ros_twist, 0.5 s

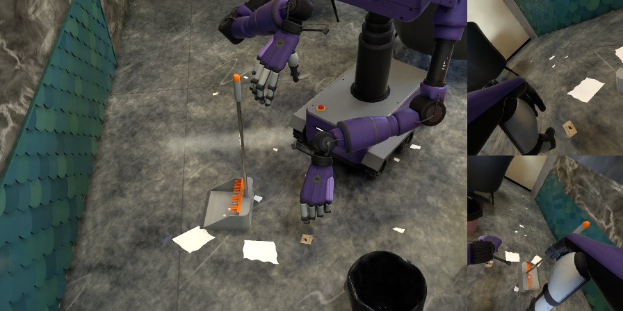R 659 -66 651, 0 0 -100, 100 0 0, 168, tips 26 -18 216, 37 182 218, 7 183 219, -22 184 213, -49 181 180. L 816 218 195, -2 1 -100, -91 -42 1, 34, tips 27 -39 206, 28 -122 204, 11 -76 130, -17 -71 116, -37 -69 105. Camera 2017 1059 1975, -49 -53 -69, -68 73 -8

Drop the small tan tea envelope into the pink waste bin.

right_twist: {linear: {x: 0.000, y: 0.000, z: 0.000}, angular: {x: 0.00, y: 0.00, z: 0.00}}
right_gripper: {position: 0.168}
right_thumb: {thumb_x: 0.000, thumb_y: 0.000, thumb_z: 0.000}
right_index: {index_x: 0.000, index_y: 0.000, index_z: 0.000}
right_middle: {middle_x: 0.000, middle_y: 0.000, middle_z: 0.000}
right_ring: {ring_x: 0.000, ring_y: 0.000, ring_z: 0.000}
right_little: {little_x: 0.000, little_y: 0.000, little_z: 0.000}
left_twist: {linear: {x: 0.002, y: -0.011, z: -0.117}, angular: {x: 0.00, y: 0.00, z: 0.00}}
left_gripper: {position: 0.027}
left_thumb: {thumb_x: 0.003, thumb_y: -0.013, thumb_z: -0.011}
left_index: {index_x: 0.000, index_y: 0.004, index_z: -0.002}
left_middle: {middle_x: 0.000, middle_y: 0.002, middle_z: 0.000}
left_ring: {ring_x: 0.000, ring_y: 0.001, ring_z: -0.003}
left_little: {little_x: -0.002, little_y: -0.001, little_z: -0.003}
